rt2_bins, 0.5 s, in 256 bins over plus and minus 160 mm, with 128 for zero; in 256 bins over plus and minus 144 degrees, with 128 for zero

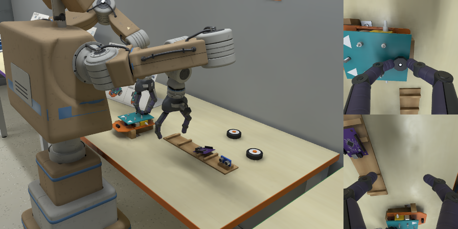R 298 -237 105, 2 14 -99, -98 17 0, 80, tips 0 -49 146, 0 48 147. L 375 41 77, 0 0 -100, 100 3 0, 18, tips 0 17 144, 0 -17 145. Base. Camera -373 -1062 613, 58 72 -38, 78 -63 1

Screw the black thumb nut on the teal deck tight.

0 128 128 128 128 128 128 93 128 128 128 128 128 128 128 128 128 128 128 122 250 128 128 128 128 128 128 128 128 128
